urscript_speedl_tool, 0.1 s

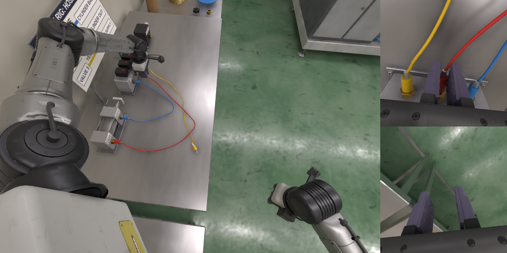R 272 591 33, 3 100 4, 84 0 -54, 34. L -235 712 650, -1 100 1, -13 0 -99, 14. Base. Head 58 64. Camera 769, 0 90 44, 100 0 0

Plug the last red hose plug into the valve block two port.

speedl(in_tool([0.000, 0.000, 0.000, 0.00, 0.00, 0.00]), a=5) # right
rq_move(164) # right
speedl(in_tool([-0.051, -0.001, -0.005, 0.00, 0.00, 0.00]), a=5) # left
rq_move(255) # left
set_base([0.000, 0.000, 0.00])
set_head([0.00, 0.00])
